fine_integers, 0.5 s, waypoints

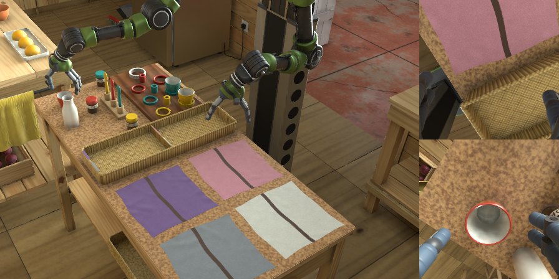R 747 -346 87, 0 0 -100, -70 71 0, 94, tips 0 -56 145, 12 55 147, -12 55 147. L 338 222 126, 5 -1 -100, 86 -51 5, 126, tips 0 75 145, 12 -74 147, -12 -74 147. Base. Camera 1288 1381 1183, -47 -63 -61, -82 58 3
74652,-34627,8664,11954,-29029,8,9404,0,-5616,14545,1151,5520,14658,-1152,5477,14693,33794,22187,12570,26946,15440,642,12610,0,7519,14543,1152,-7407,14654,-1151,-7407,14654,0,0,0

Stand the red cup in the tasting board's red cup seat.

75085,-34408,5122,11969,-29063,35,9443,0,-5642,14542,1151,5522,14650,-1152,5510,14689,33730,22238,12626,26903,15416,701,12610,0,7519,14542,1152,-7409,14653,-1151,-7410,14652,32,-52,-3
